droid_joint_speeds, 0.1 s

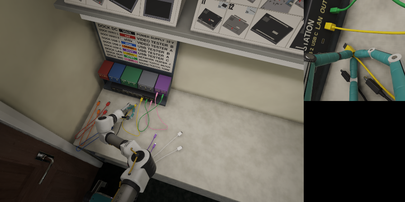R joints 71 11 -119 77 19 -72 -60, 743 -22 12, 75 -23 -61, -59 18 -79, 5, tips 0 -11 200, 8 3 199, -7 3 199. Torso joints 465. Base. Camera 300 -313 1097, 44 15 -88, 34 -94 1

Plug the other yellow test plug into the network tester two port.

[0.00, 0.00, 0.00, 0.00, 0.00, 0.00, 0.00, 1.00, 0.000, 0.000, 0.000, 0.000, 0.000, 0.000, 0.009, -0.011, 0.001, 0.000, 0.000, 0.000, 0.00]
